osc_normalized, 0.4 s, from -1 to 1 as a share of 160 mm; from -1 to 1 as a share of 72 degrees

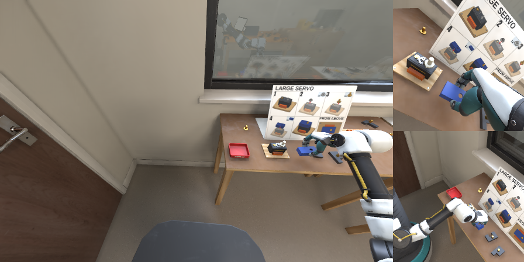R 515 -510 72, 0 0 -100, 100 2 0, 32, tips 15 22 124, 23 69 125, 6 69 125, -10 43 56, -22 42 51. Base. Camera 108 0 600, 68 6 -73, 7 -100 -1

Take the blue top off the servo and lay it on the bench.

[0.007, 0.007, -0.275, 0.000, 0.000, 0.000, 0.64, 0.000, 0.000, 0.000, 0.000, 0.000, 0.000, 0.000, 0.000, 0.000, 0.000, 0.000, 0.000, 0.000, 0.000, 0.000, 0.000, 0.000, 0.000]
